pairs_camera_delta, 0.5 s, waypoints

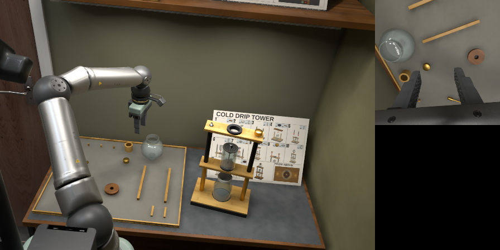R -186 6 1434, -8 81 59, -31 54 -78, 47. Base. Camera 1910, 8 -81 -59

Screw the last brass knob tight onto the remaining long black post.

position x=-78 y=+70 z=+132 rotation rx=+3.1 ry=-27.2 rz=-19.8 | base forward=+0 left=+0 turn_left=+0.0
